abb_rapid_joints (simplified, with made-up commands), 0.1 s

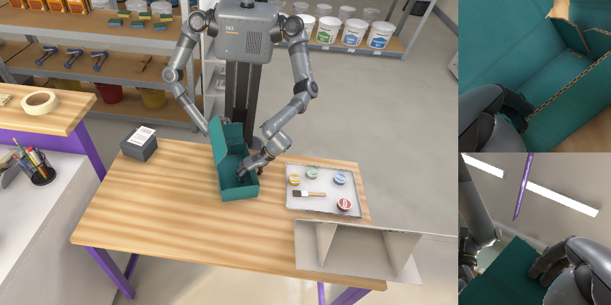R joints 18 33 -74 76 -114 -82 148, 465 -22 870, 95 30 -3, 3 1 100, 58, tips 17 9 124, 27 83 125, 6 84 125, -16 84 121. L joints 42 27 -34 71 69 -68 -47, 640 101 820, 0 3 -100, -29 96 3, 66, tips 17 -5 123, 27 -87 125, 6 -88 125, -16 -88 121. Torso joints 672. Base. Camera 1391 76 1752, -68 -6 -73, -13 99 3
T_ROB_R: MoveAbsJ [17.8,33.1,-73.7,76.0,-114.0,-82.2,147.7], v10, fine, tool0;
T_ROB_R: g_MoveTo 57.8;
T_ROB_R: Set_thumb [17.3,9.1,123.6];
T_ROB_R: Set_index [26.8,82.8,124.8];
T_ROB_R: Set_middle [5.6,84.2,124.7];
T_ROB_R: Set_ring [-15.9,84.2,120.8];
T_ROB_L: MoveAbsJ [41.5,26.7,-33.8,71.3,68.8,-68.3,-46.6], v10, fine, tool0;
T_ROB_L: g_MoveTo 65.7;
T_ROB_L: Set_thumb [16.9,-5.4,123.4];
T_ROB_L: Set_index [27.3,-87.4,124.7];
T_ROB_L: Set_middle [5.6,-87.9,124.6];
T_ROB_L: Set_ring [-16.3,-88.1,120.9];
Set_torso [672.2];
Set_base [0.0,0.0,0.0];

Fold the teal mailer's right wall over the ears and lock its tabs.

T_ROB_R: MoveAbsJ [17.9,33.0,-73.7,75.8,-114.0,-82.1,147.8], v10, fine, tool0;
T_ROB_R: g_MoveTo 59.3;
T_ROB_R: Set_thumb [17.2,9.1,123.6];
T_ROB_R: Set_index [26.8,85.4,124.8];
T_ROB_R: Set_middle [5.6,83.8,124.7];
T_ROB_R: Set_ring [-16.4,84.5,120.8];
T_ROB_L: MoveAbsJ [41.8,26.4,-34.2,70.2,68.6,-68.6,-46.7], v50, fine, tool0;
T_ROB_L: g_MoveTo 65.3;
T_ROB_L: Set_thumb [17.0,-5.5,123.5];
T_ROB_L: Set_index [27.3,-87.3,124.7];
T_ROB_L: Set_middle [5.6,-87.8,125.4];
T_ROB_L: Set_ring [-16.0,-87.6,121.1];
